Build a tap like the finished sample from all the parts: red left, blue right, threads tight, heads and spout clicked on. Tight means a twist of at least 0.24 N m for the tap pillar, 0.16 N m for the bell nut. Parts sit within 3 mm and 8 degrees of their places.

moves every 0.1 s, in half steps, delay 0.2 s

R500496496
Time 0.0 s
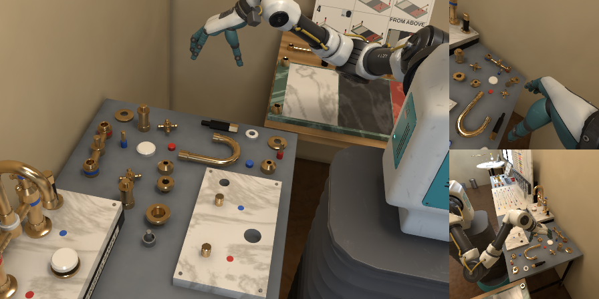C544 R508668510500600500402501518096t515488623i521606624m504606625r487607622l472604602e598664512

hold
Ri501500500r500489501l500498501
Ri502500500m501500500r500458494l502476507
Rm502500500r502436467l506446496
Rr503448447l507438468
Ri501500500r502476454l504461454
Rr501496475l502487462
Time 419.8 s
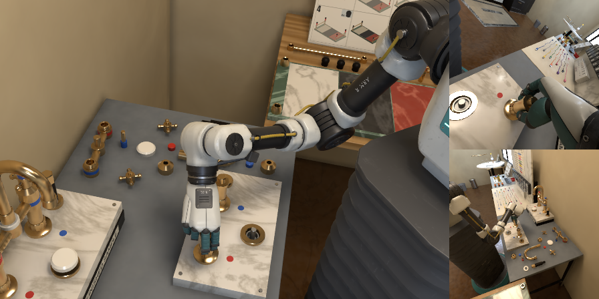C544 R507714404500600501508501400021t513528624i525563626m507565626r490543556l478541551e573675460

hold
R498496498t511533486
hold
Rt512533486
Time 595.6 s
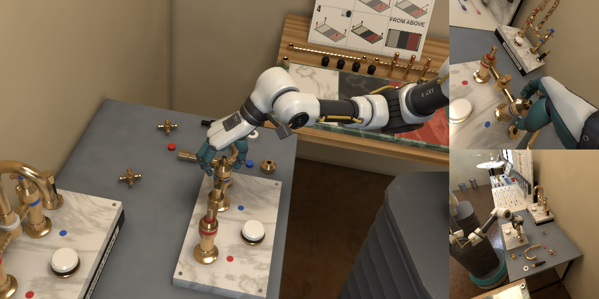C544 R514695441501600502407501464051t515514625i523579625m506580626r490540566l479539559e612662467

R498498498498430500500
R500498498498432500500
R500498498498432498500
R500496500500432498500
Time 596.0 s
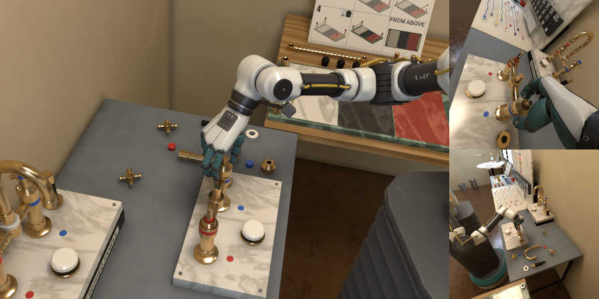C544 R514695441500600501439501421051t515514625i523579625m506580626r490540566l479539559e605654474

R498496498500432500500
R498498498500432500500
R500498496500444500500
R502496496500458500500
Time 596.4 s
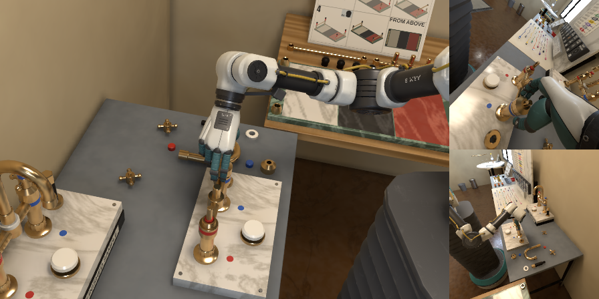C544 R514695441500600500481501402051t515514625i523579625m506580626r490540566l479539559e593657468

R502496498500478500500
hold
hold
R502496498502500500500
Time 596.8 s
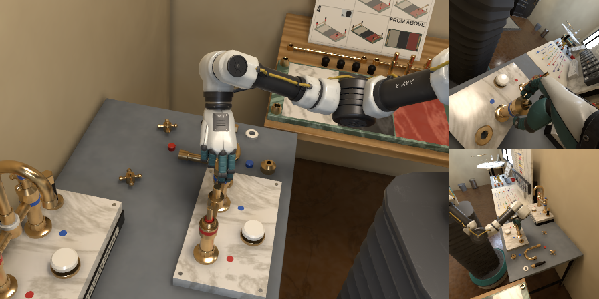C544 R514695441500600500511500401051t515514625i523579625m506580626r490540566l479539559e585660461

hold
hold
Rt500505500i500495500m500495500
hold
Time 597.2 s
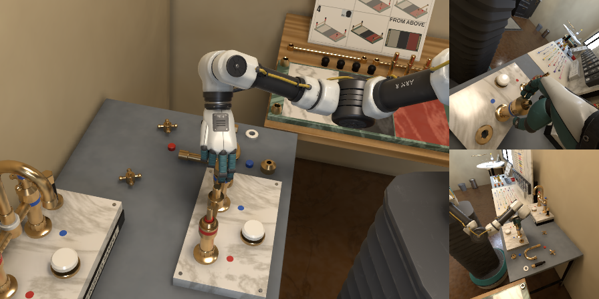C544 R514695441500600500512500401051t515514625i523579625m506580626r490540566l479539559e585660461

Rt500505500i500495500m500495500
Rt500505500i500495500m500495500
Rt500504500i500495500m500495500
Rt499500500i500495500m500494500
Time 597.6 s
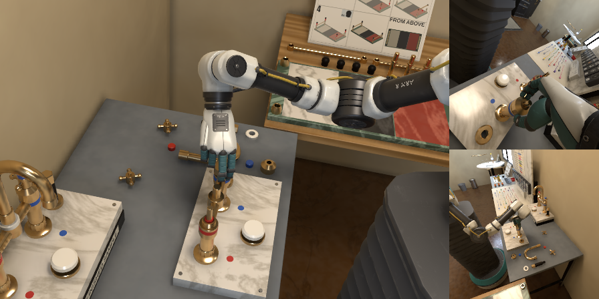C544 R514695441500600501512501401042t515518625i523575625m506575626r490540566l479539559e585660461

Ri501500500m500494500
Rt500505499i500498499m500498499
Rt501513498i499496499m500497498r500500498l500500499
Rt501516497i499494499m500496498r500500497l500500497
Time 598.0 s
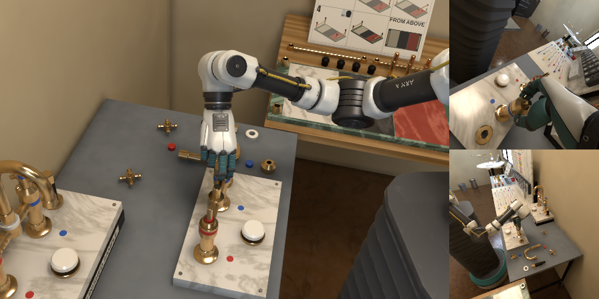C544 R514695441500600500512500401038t515518625i524571626m506570626r490540566l479539559e585660461

Rt501514497m500495498
Ri499493499m500494498r500500497
Rt501512498r500500497l501501498
Rl501501498
Rt501513498r500500497l501501498
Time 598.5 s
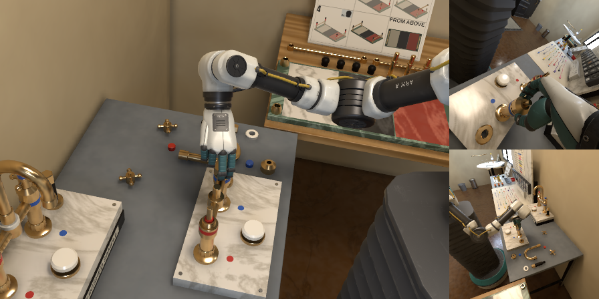C544 R514695441500600500512500401035t515521624i524571625m506571625r490540563l479539557e585660461

Rm500494498l500500498
R502498498500506500500t501514497r500501497l500500498
R502500498500512500500l500500498
R502500498500520500500t502515497m500493498r500501498
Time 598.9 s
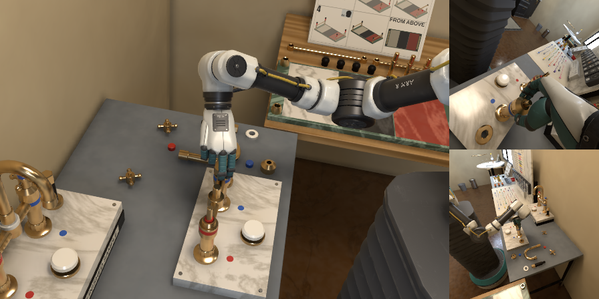C544 R514695441500600501512500401035t515520624i524571625m506570625r490540560l479540554e585660461

R502500498500526500500t502516497i499493498r500501498l500501499
R502500498500536500500t503518496i499492498m500492497l500501499
R502500498500546500500r500501499
R502498498500550500500r500502499
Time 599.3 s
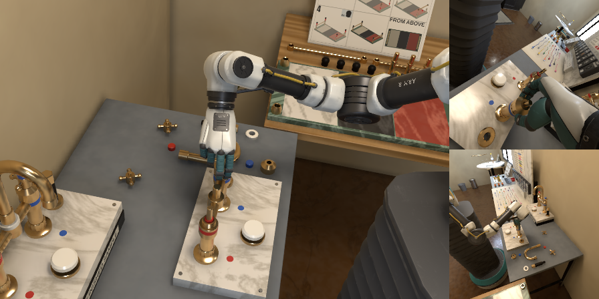C544 R514695441500600500497500400035t514520624i523570625m506570625r490541557l479541552e588659464

R502498498500552500500m500492498
R502498498500554500500
R502498498500554500500
R502500498500554500500
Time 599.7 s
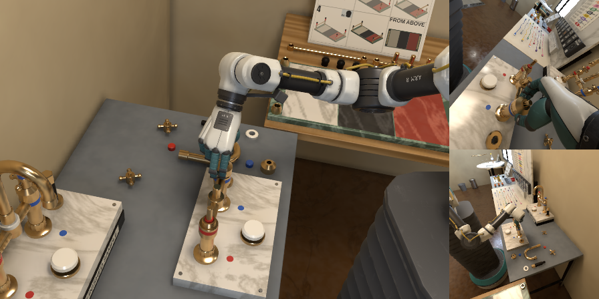C544 R514695441501600500468501405035t515521624i524570625m506570625r490543556l478541551e597656470

R502500496500554500500
R500500498502554500500
R500500498502554500500
R500500498502560500500
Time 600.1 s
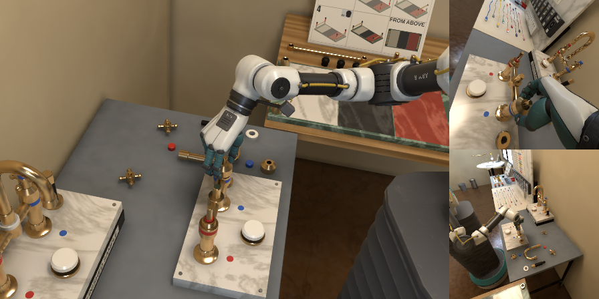C544 R514695441501600500436501423034t515521624i524570625m506570625r490543556l478541551e605654474

R502500498500566500500
R502500498500576500500
R500500498502582500500
R500500498502588500500
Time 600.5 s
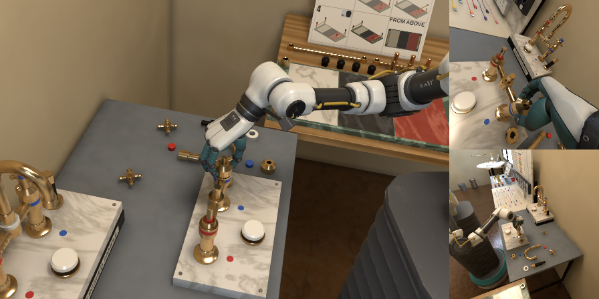C544 R514695441501600500409501460034t515521624i524570625m506570625r490543556l478541551e611659470

R502500498502588500500
R500500498502588500500
R500500498502586498500
R500498498502588498500
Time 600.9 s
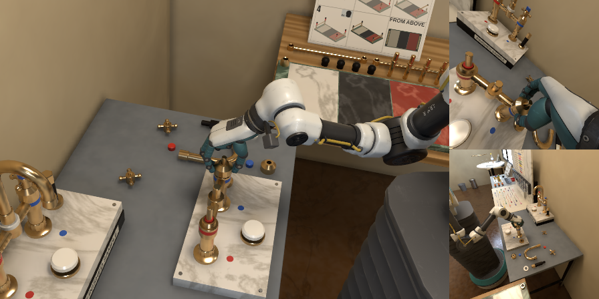C544 R514695441500600499400500510034t515521624i524570625m506570625r490543556l478541551e613674449

R500498498502588498500
R498498498502588498500
R498500496502586498500
R500500496502588498500
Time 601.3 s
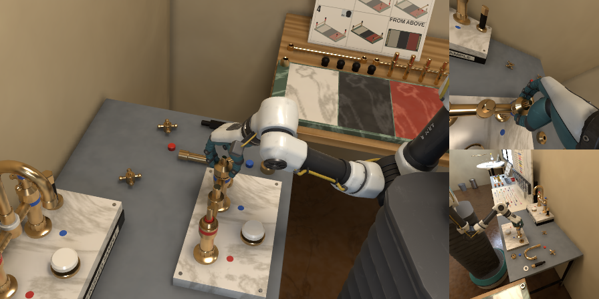C544 R514695441500600499428501569034t516521624i524570625m506570625r490543556l478541551e605681423

R500498496502586498500
R500498496500572500500
R500498496500552500500
R500498496500530498500
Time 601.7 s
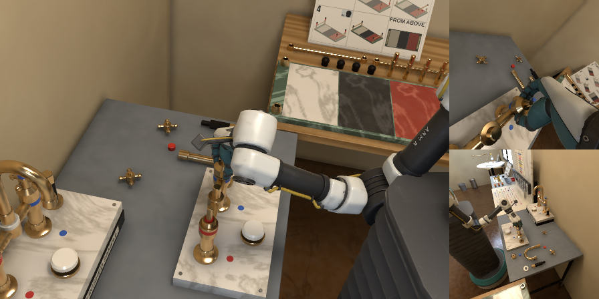C544 R514695441500600500477500597034t515521624i524570625m506570625r490543556l478541551e594680410

hold
hold
R500498496500500500500
hold
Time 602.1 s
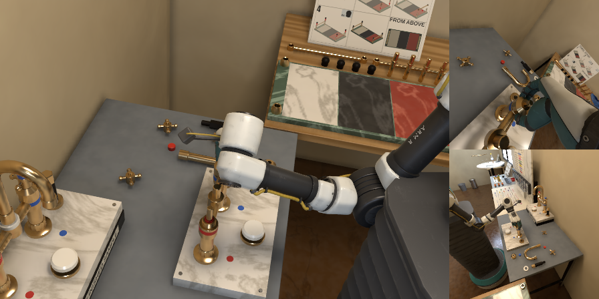C544 R513695441500600500495500600034t515521624i524570625m506570625r490543556l478541551e588678408

hold
Rt502509499i500496500m499495499
Rt500499500i500499500m500499500
R500496498t500498500i500502500m500502500
Rt500496500i500504500m501504500
Rt500493500i500508500m500508500r500499502l500499502
R502498498m500508499r500497503l500499504
Rt500497500m500505500r500499505l500499503
Rm500501500r500499503l501499505
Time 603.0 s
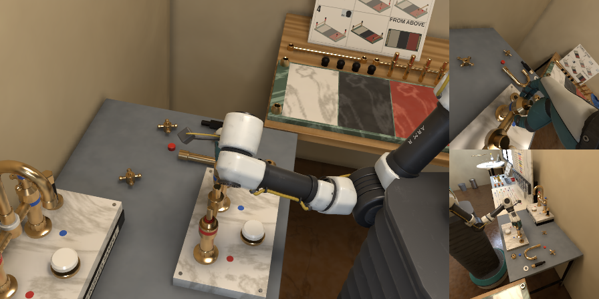C544 R513695440500600500495500600043t515517624i524575625m507575626r490543556l478541551e588678408

R502496498500494500500r499501505
R502494498500482500500r500499505l501499504
R502494498500468500500r500499505l500500502
R502496498500456500500l500500502
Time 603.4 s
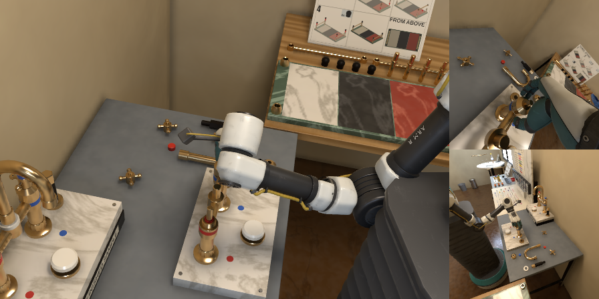C544 R513695440501600500494501600051t515514624i524579625m506580626r490541561l479540557e588678408

R502498498500436500500l500500501
R502498500500412502500
R502496500500398502500
R502496498500390502500
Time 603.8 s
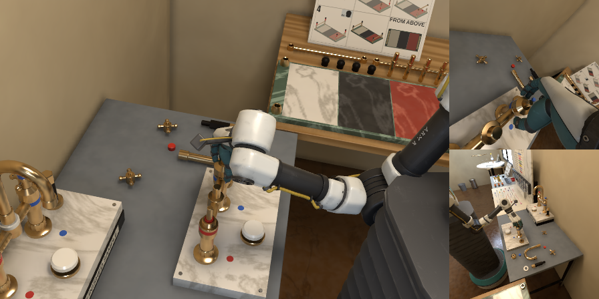C544 R514695440501600499465501594050t515514624i524579625m506580626r490540566l479539560e595680411

R500496496500390500500
R500496496500390500500
R500496496498392500500
R500498496496394500500
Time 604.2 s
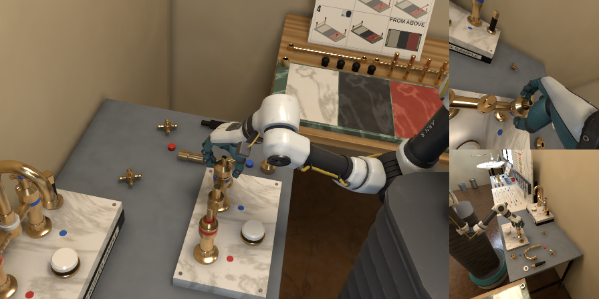C544 R514695441501600501412501547050t515514624i524579625m506580626r490540566l479539560e608681429

R500498496496394500500
R500496496498400500500
R500496498498410500500
R498496498498418500500
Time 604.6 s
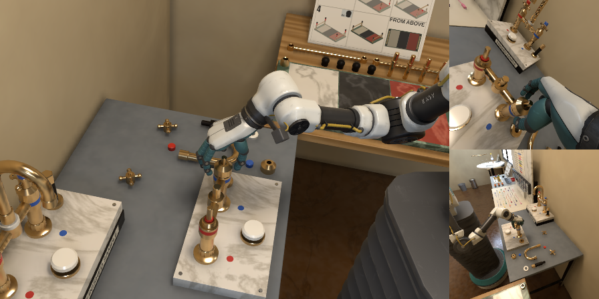C544 R514695441501600501401501483050t515514624i524579625m506580626r490540566l479539560e613666463

R498496498498426500500
R498496500498432498500
R500496500498432498500
R500496500498432500500
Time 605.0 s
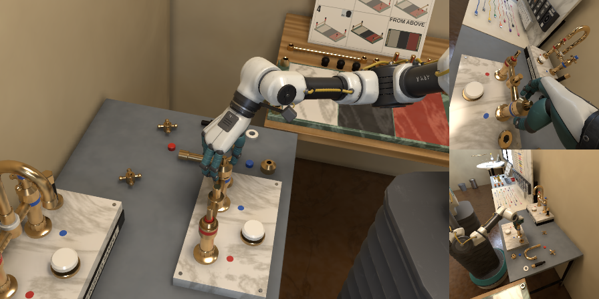C544 R514695441500600501433501426050t515514624i524579625m506580626r490540566l479539560e606655474

R500496498498432500500
R500496498500432500500
R500496498500438500500
R500498498500450500500
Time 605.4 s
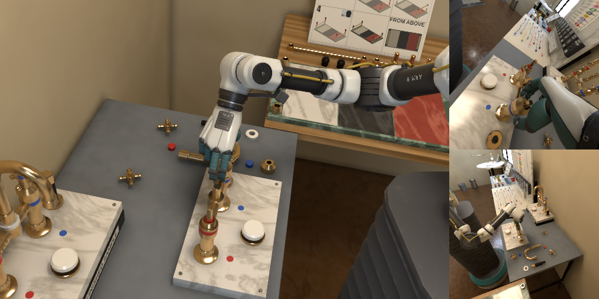C544 R514695441500600500473500404050t515514624i524579625m506580626r490540566l479539560e596657470

R502498498500464498500
hold
R502496498502494500500
hold
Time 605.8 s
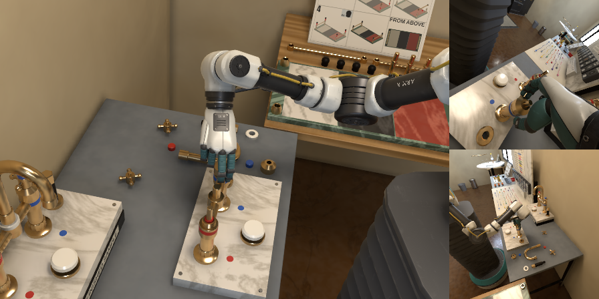C544 R514695441500600500509500400050t515514624i524579625m506580626r490540566l479539560e586659462

hold
Rt500505500i500495500m500495500
hold
Rt500505500i500495500m500494500
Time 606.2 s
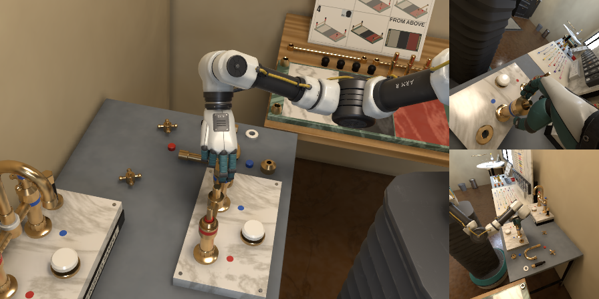C544 R514695441500600500512500401050t515514624i524579625m506580626r490540566l479539560e585660461

Rt500504500i500495500m500494500
Rt500504500i500495500m500494500
Rt500499500i500495500m500494500
Rt501500500i500499500m500499500
